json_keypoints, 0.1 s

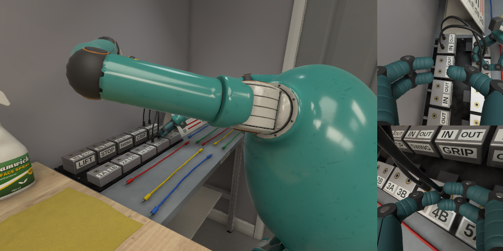R 541 118 909, 39 68 -62, 65 -68 -34, 0, tips 0 -8 129, 12 12 132, -12 3 129. L 606 196 1099, 41 -59 -70, -91 -31 -27, 16, tips 0 17 129, 12 -16 131, -12 -16 131. Base. Camera -151 655 1262, 65 -69 -33, -72 -69 3
{"right": {"points": [493.3, 35.7, 982.6, 534.2, 124.5, 912.2, 547.1, 110.8, 905.3], "thumb": [0.0, -8.1, 129.3], "index": [11.5, 12.2, 131.7], "middle": [-11.5, 3.2, 128.7]}, "left": {"points": [556.9, 266.6, 1183.1, 589.3, 190.6, 1094.1, 622.4, 202.0, 1103.9], "thumb": [0.0, 17.4, 129.3], "index": [11.5, -16.3, 130.7], "middle": [-11.5, -15.8, 130.8]}, "base": [0.0, 0.0, 0.000]}

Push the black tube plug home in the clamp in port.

{"right": {"points": [493.6, 36.5, 980.6, 534.0, 125.0, 909.6, 547.0, 111.3, 902.8], "thumb": [0.0, -9.1, 129.8], "middle": [-11.5, 4.2, 129.1]}, "left": {"points": [557.3, 266.9, 1183.3, 589.7, 190.9, 1094.4, 622.7, 202.3, 1104.1], "thumb": [0.0, 17.3, 129.3], "index": [11.5, -16.6, 130.5], "middle": [-11.5, -16.4, 130.5]}, "base": [-0.1, 0.0, 0.000]}
